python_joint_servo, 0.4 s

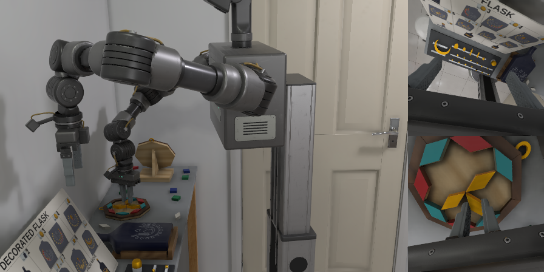R joints 66 41 -105 90 -59 -18 78, 459 -321 34, 0 0 -100, 85 -52 0, 20. L joints 114 37 -108 100 -83 18 151, 532 291 395, 0 0 -100, 0 -100 0, 110. Torso joints 934. Base. Camera 309 1408 814, -9 -95 -29, -99 10 -3
right.servo_j([1.157, 0.718, -1.834, 1.576, -1.031, -0.309, 1.361])
right.gripper.move(0.020)
left.servo_j([1.995, 0.644, -1.890, 1.749, -1.455, 0.320, 2.640])
left.gripper.move(0.110)
torso.move(0.934)
base.move(0.000, 0.000, 0.000)

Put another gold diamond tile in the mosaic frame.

right.servo_j([1.149, 0.710, -1.833, 1.564, -1.025, -0.311, 1.364])
right.gripper.move(0.015)
